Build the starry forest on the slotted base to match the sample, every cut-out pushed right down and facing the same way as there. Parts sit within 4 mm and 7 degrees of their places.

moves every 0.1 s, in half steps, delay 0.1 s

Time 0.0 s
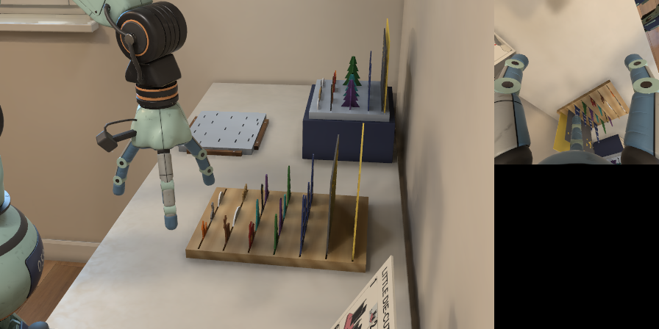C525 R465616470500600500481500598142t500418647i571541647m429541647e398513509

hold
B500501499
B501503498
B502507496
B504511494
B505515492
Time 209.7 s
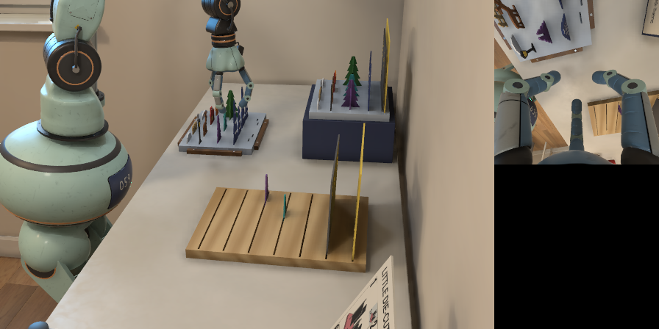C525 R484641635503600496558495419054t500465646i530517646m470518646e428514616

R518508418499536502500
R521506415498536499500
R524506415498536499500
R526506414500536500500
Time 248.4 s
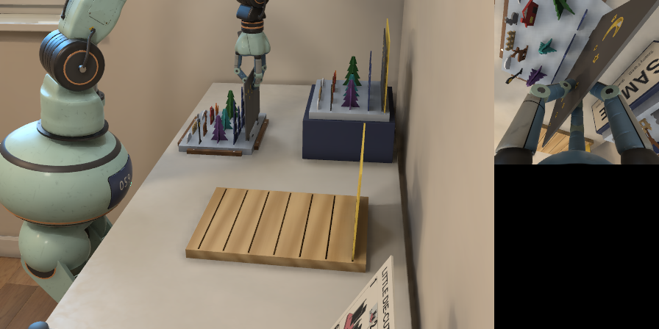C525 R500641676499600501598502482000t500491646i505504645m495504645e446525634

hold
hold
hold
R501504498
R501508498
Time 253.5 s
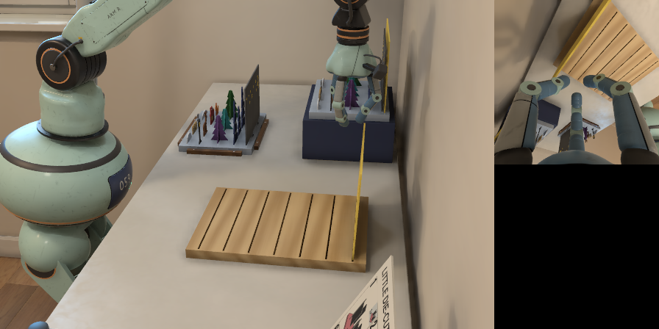C525 R547617546500600501400500510024t500480647i517510646m483510647e467546582

R513530464500514500500
R507528482
R504516493498502499500
hold
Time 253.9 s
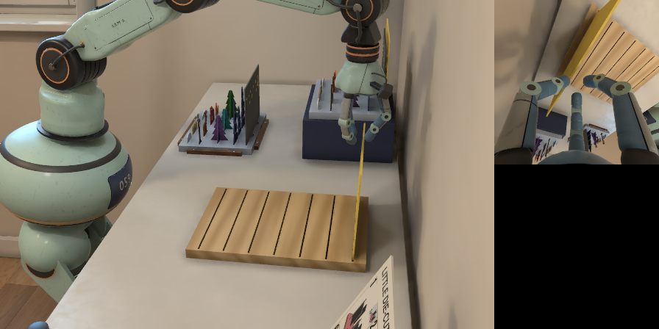C525 R549623539500600500402500519024t500480647i517510646m483510647e471556576

hold
R504508498
R507518495500498500500
R507526495
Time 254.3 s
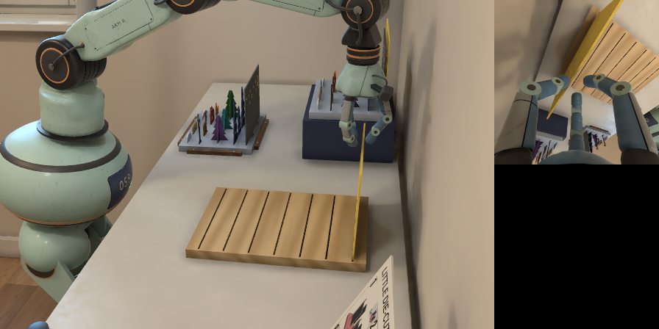C525 R550624539500600500402500519024t500480647i517510646m483510647e471556576

R505526497
R504522498
R500516500
R494508500
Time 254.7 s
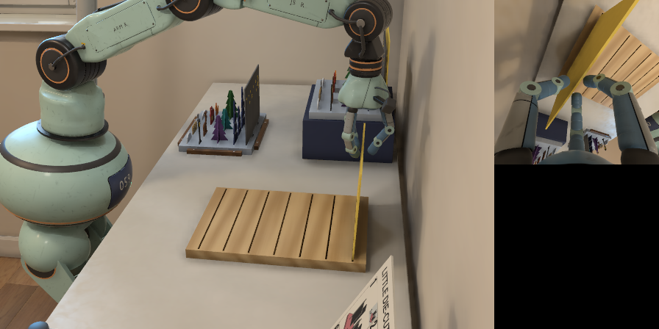C525 R551629538500600500402500518024t500480647i517510646m483510647e473560576

R492502501
R494500500
R497500500
hold
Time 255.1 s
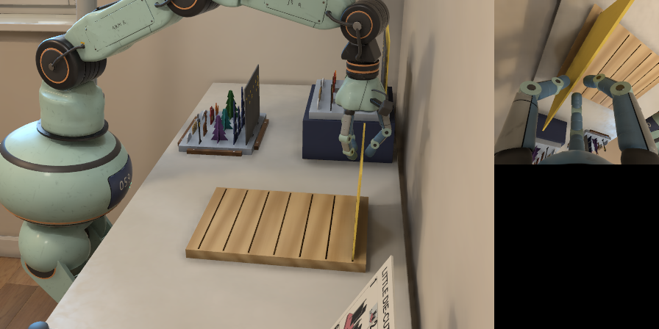C525 R550630538500600500402500518024t500480647i517510646m483510647e472558576

hold
Rt500505500i496498500m505497500
hold
Rt500505500i496498500m505497500
Rt500505500i496498500m505497500
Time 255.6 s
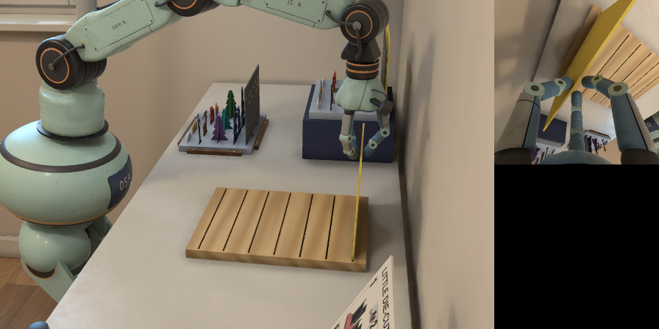C525 R550630538500600500402500518016t500484647i514508647m486508647e472557576

Rt500505500i496498500m505497500
Rt500505500i496497500m505497500
Rt500506500i496497500m505497500
Rt500500499i495497500m500499499
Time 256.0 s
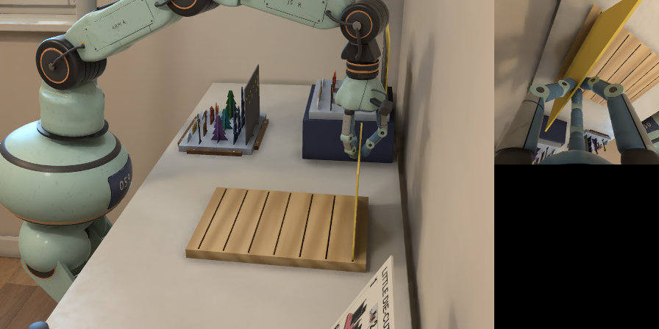C525 R550630538500600500402500518006t500489647i510506647m491506648e472557576

R500498500i495497500
R500492500i494496499
R500484500t500513495i489493492m514492493
R500478500t500522489i479487482m525486483
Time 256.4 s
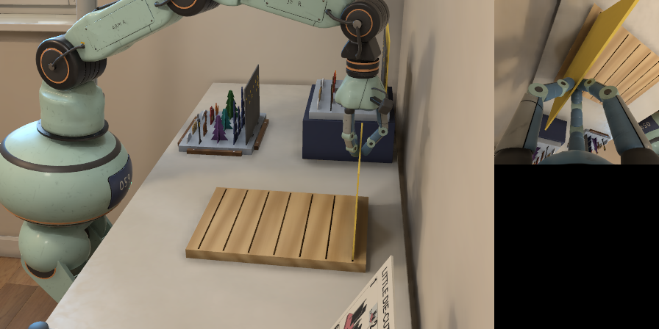C525 R550629538500600500402500518004t500488647i506504647m491505647e472557576

R501476498t500528483i473483473m531482474
R501476498
R500482500
R500490500i473483475
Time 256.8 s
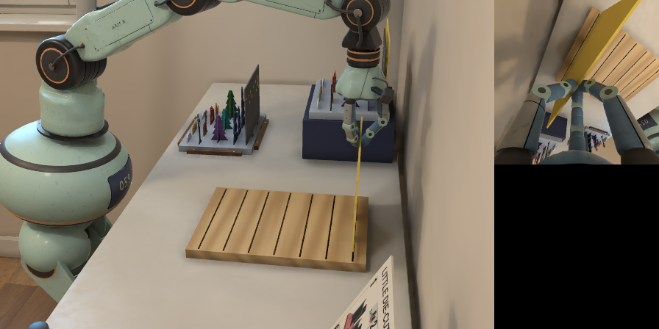C525 R550624538500600500402500518000t500491646i505504646m495504646e472557576

hold
hold
R493482502500496500500
R482466503500490500500
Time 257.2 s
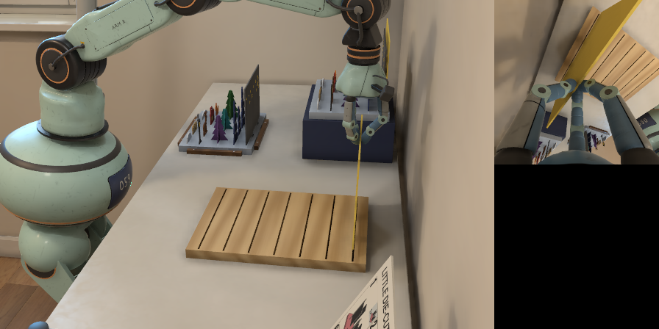C525 R550623538500600500402500518000t500491646i505504646m495504646e472557576

R459464504500474500500
R439474506500460500500
R433486511500450500500
R437494514500444500500
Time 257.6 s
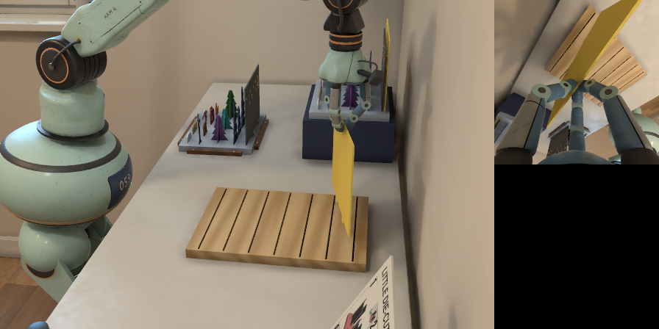C525 R540616539500600500400500495000t500491646i505504646m495504646e464545578

R443498517502442501500
R449500516502442501500
R454500516502444501500
R456498517500442500500
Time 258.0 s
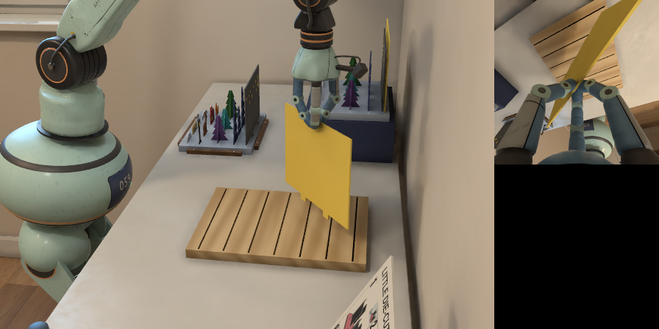C525 R528616543500600500412501453000t500492646i505504646m495504646e454533583

R462498520500442500500
R463498521502442501500
R467498519502442501500
R470498519500442500500
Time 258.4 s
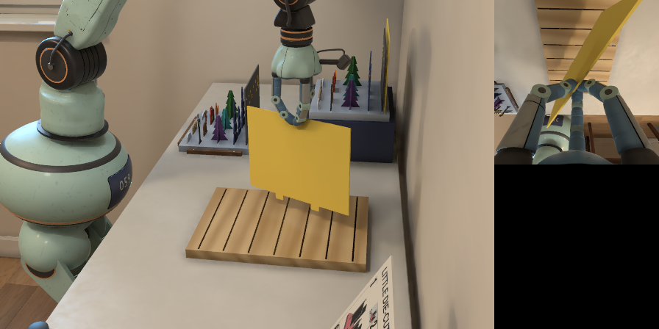C525 R519616547500600501441501420000t500492646i505504646m495504646e448527586

R472498520500444500500
R470498522500444503500
R473498522500444503500
R475498523500442500500
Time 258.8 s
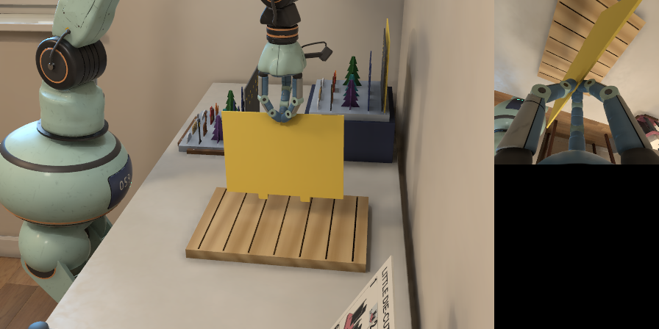C525 R513616552499600500480500402000t500491646i505504646m495504646e442522590

R476498524500442500500
R478498526502442501500
R481498526502444501500
R482498527500444500500
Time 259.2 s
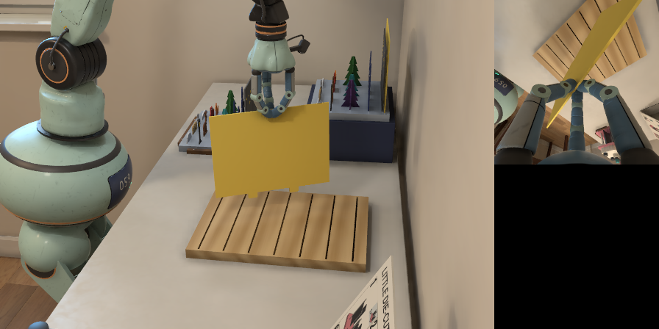C525 R508616557499600500524501403000t500491646i505504646m495504646e438519593

R482498530500442500500
R484498528502444501500
R485498527502442501500
R486500528500444500500
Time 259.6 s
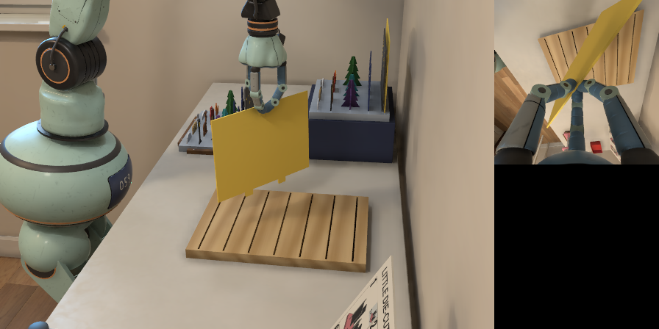C525 R504615563499600500563501422000t500491646i505504646m495504646e433517597

R487500531500442500500
R487500531502442501500
R488500532502442501500
R490500533500444500500
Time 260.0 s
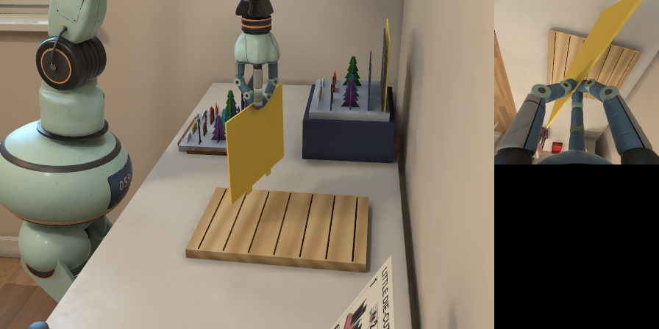C525 R501616570499600500590501457000t500491646i505504646m495504646e430515599

R490500536500444500500
R488500535500444500500
R490500536500442500500
R491500535500442500500
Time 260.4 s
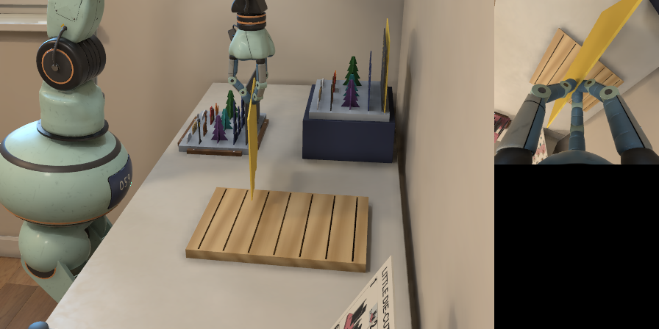C525 R499616578499600499600501499000t500491646i505504646m495504646e426513602

R493500536500442500500
R491500537502442501500
R491498537502444501500
R493498539500444500500
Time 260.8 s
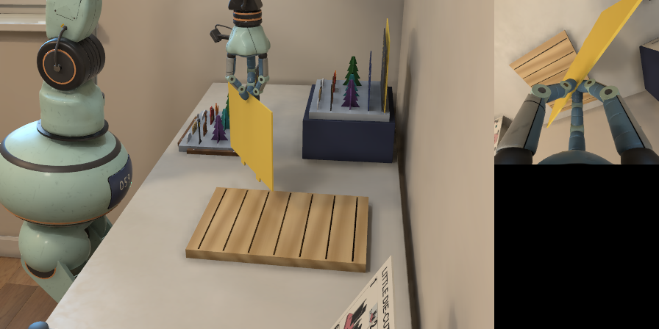C525 R497616586500600499591501542000t500491646i505504646m495504646e423512604

R494498540500442500500
R496498541500444500500
R495498543500444500500
R496498544500444500500
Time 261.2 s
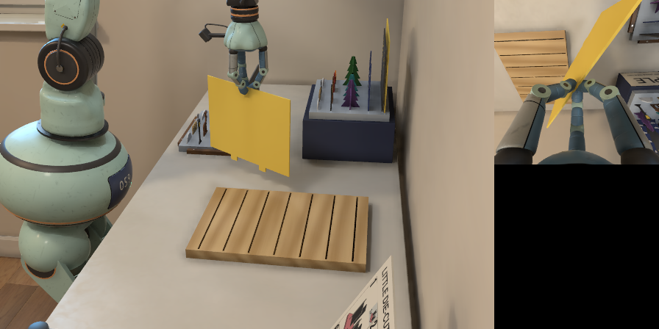C525 R496615595500600498565501576000t500491646i505504646m495504646e420511606

R499498547500442500500
R501500548500442500500
R501498551500444500500
R501498551502444501500
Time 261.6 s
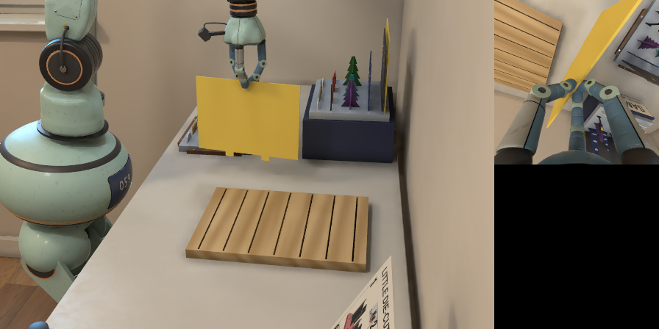C525 R496615605501600498525502597000t500491646i505504646m495504646e419511608

R502498552503442500500
R505498555501442498500
R507498559501444498500
R507500562500444500500
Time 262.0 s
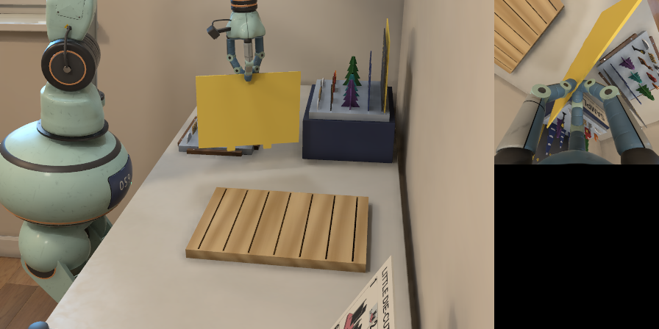C525 R497615617502600499482502598000t500491646i505504646m495504646e419511609

R509500566500442500500
R511500570503442500500
R512500574503442500500
R513498577501444498500
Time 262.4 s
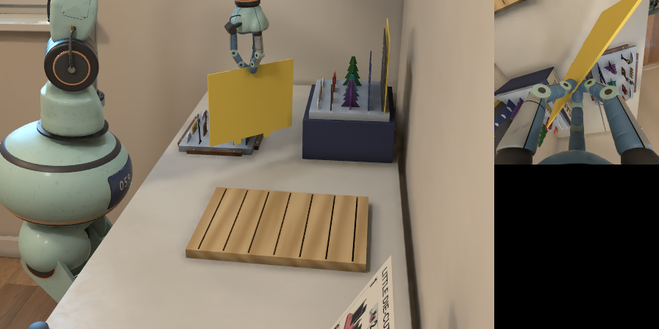C525 R499615632502600500441501581000t500491646i505504646m495504646e423512612

R515498584501444498500
R515498592500444500500
R521498598500446500500
R524500600503448500500
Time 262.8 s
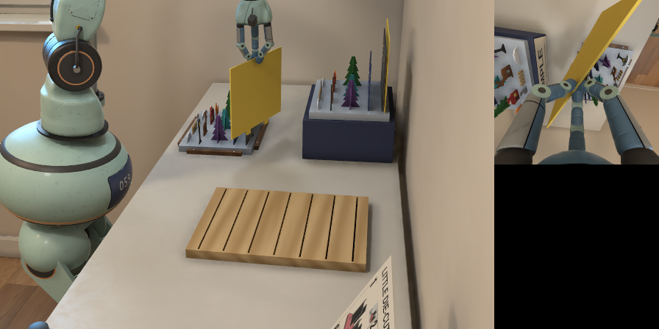C525 R502614652502600500413502549000t500491646i505504646m495504646e429514617

R525508593503456500500
R523514578503468500500
R515510544503484500500
R505502515501494498500
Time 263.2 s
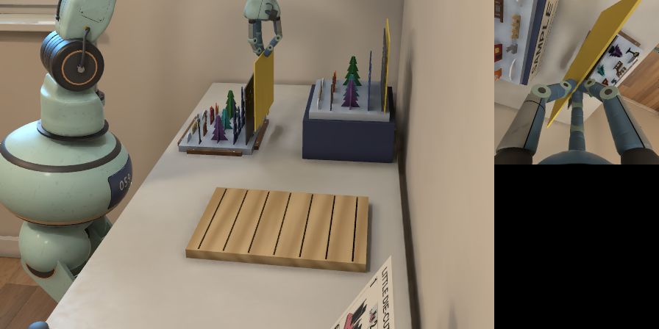C525 R507616670502600502402501522000t500491646i505504646m495504646e438519626

hold
hold
hold
hold
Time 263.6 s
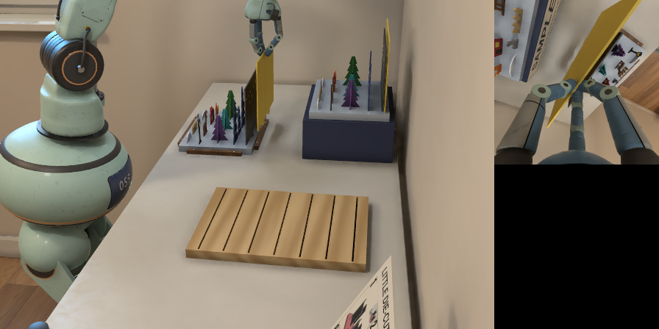C525 R508616671502600502402502520000t500491646i505504646m495504646e439519627

R504520511500498500500
R504538522500494500500
R489534522500494500500
R467520514
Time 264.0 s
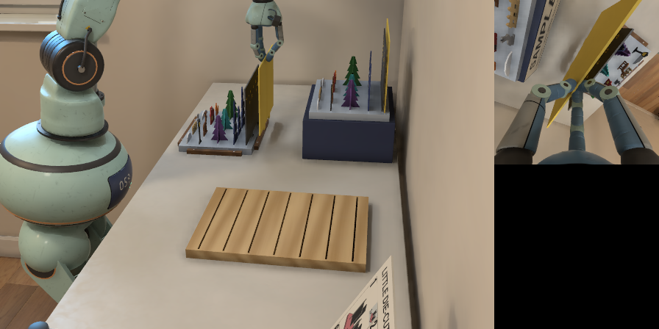C525 R508622674502600502402502518000t500491646i505504646m495504646e441521629

R461512506
R469512502
R482508503
R490504502
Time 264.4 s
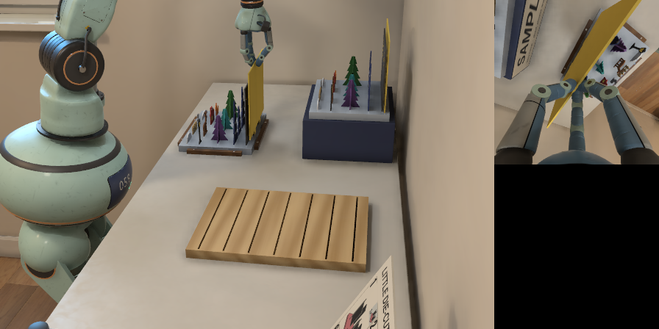C525 R501625675502600502402502517000t500491646i505504646m495504646e438520629

R494502500
hold
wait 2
R502502501
R500504503
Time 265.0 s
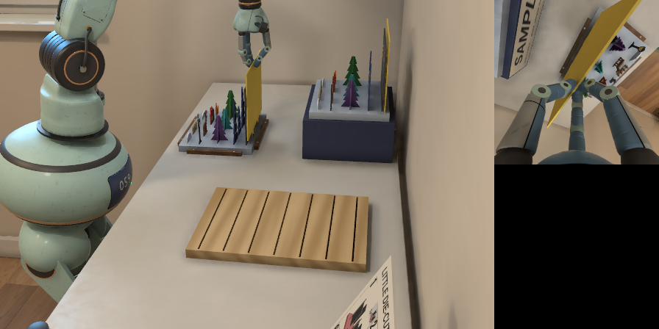C525 R500625675502600502402502517000t500491646i505504646m495504646e438520629

R500506503
R500506500
R500508500
R500508500
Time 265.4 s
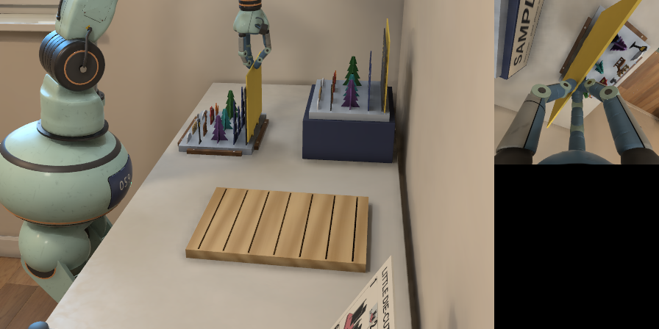C525 R500626676502600502402502517000t500491646i505504646m495504646e438520630

R500506500
hold
hold
hold
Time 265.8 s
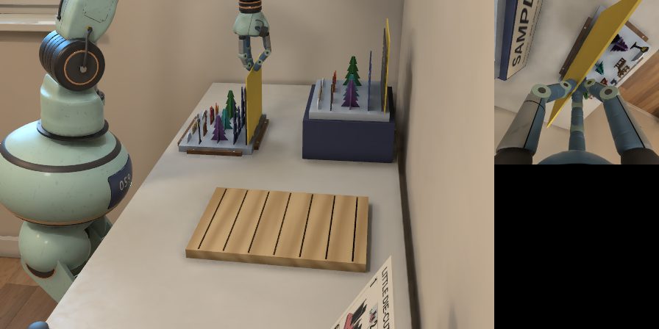C525 R500628676502600502402502517000t500491646i505504646m495504646e439520630

R500504500
R500508500
R500510500
R500508500
R500508500
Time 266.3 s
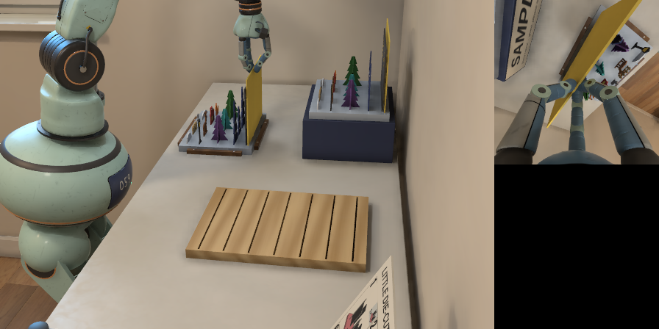C525 R500629676502600502402502517000t500491646i505504646m495504646e439521630

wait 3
R499504502t500513493i485491489m516490489
R499502502t500499500i499500500m501500500
R499500502t500498500i502501500m498501500
R500496503t500496500i503502500m496502500
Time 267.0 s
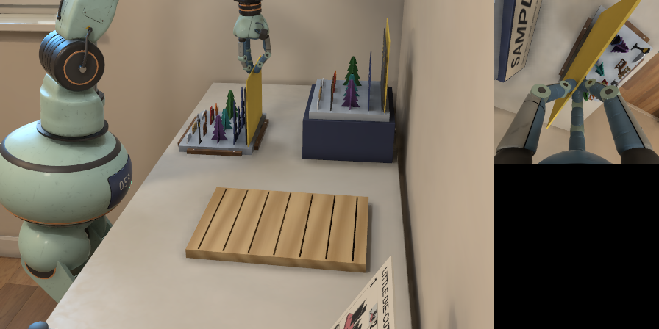C525 R500629675502600502402502517000t500490647i506505646m495505646e439521630

R499480502t500491499i508504499m491504499
R496462502t500489499i509504500m491504500
R485448503t500494500m492503501
R466442505
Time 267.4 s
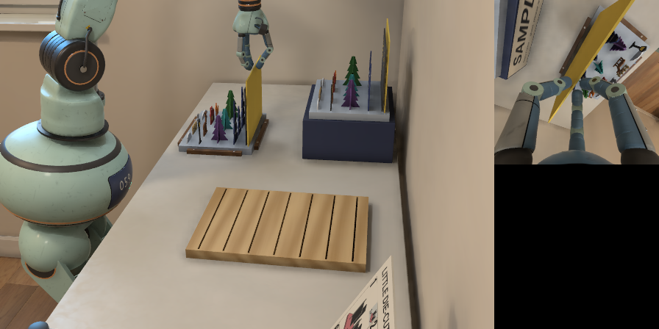C525 R500625676502600502402502517017t500481646i513508646m487508646e438519629

R445444508t500501500
R430452511t500501500
R427462511i501500500
R436472510
